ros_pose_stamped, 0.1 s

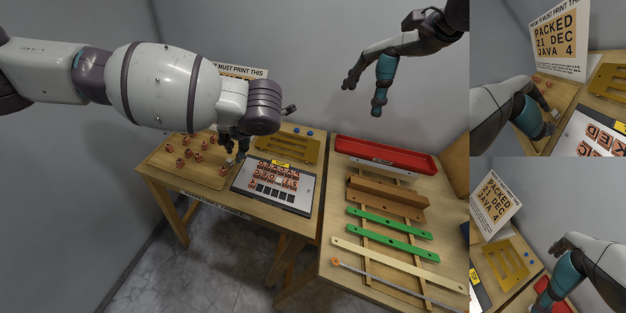R 685 -369 256, 0 0 -100, 100 0 0, 119, tips 21 -14 152, 30 130 154, 6 130 154. L 652 -21 86, -1 -1 -100, -83 -56 1, 14, tips 21 -33 153, 23 -82 155, 9 -54 93. Base. Head -3 46. Camera 243 -3 494, 70 -3 -72, -5 -100 0
right_pose: {position: {x: 0.6854, y: -0.3690, z: 0.2555}, orientation: {x: 0.707, y: 0.707, z: -0.001, w: 0.000}}
right_gripper: {position: 0.1190}
right_thumb: {thumb_x: 0.0213, thumb_y: -0.0135, thumb_z: 0.1519}
right_index: {index_x: 0.0299, index_y: 0.1296, index_z: 0.1536}
right_middle: {middle_x: 0.0057, middle_y: 0.1303, middle_z: 0.1545}
left_pose: {position: {x: 0.6521, y: -0.0206, z: 0.0858}, orientation: {x: 0.884, y: -0.468, z: -0.002, w: 0.004}}
left_gripper: {position: 0.0142}
left_thumb: {thumb_x: 0.0210, thumb_y: -0.0335, thumb_z: 0.1533}
left_index: {index_x: 0.0228, index_y: -0.0821, index_z: 0.1552}
left_middle: {middle_x: 0.0087, middle_y: -0.0541, middle_z: 0.0929}
base: {forward: 0.0000, left: 0.0000, turn_left: 0.000}
head: {pan: -0.050, tilt: 0.800}

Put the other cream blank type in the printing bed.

right_pose: {position: {x: 0.6850, y: -0.3690, z: 0.2538}, orientation: {x: 0.707, y: 0.707, z: -0.001, w: -0.001}}
right_thumb: {thumb_x: 0.0213, thumb_y: -0.0134, thumb_z: 0.1520}
right_index: {index_x: 0.0300, index_y: 0.1295, index_z: 0.1536}
right_middle: {middle_x: 0.0057, middle_y: 0.1302, middle_z: 0.1545}
left_pose: {position: {x: 0.6647, y: -0.0130, z: 0.0838}, orientation: {x: 0.918, y: -0.397, z: 0.001, w: -0.002}}
left_gripper: {position: 0.0144}
left_thumb: {thumb_x: 0.0212, thumb_y: -0.0339, thumb_z: 0.1533}
left_index: {index_x: 0.0224, index_y: -0.0823, index_z: 0.1551}
left_middle: {middle_x: 0.0087, middle_y: -0.0540, middle_z: 0.0924}
base: {forward: -0.0002, left: 0.0001, turn_left: 0.000}
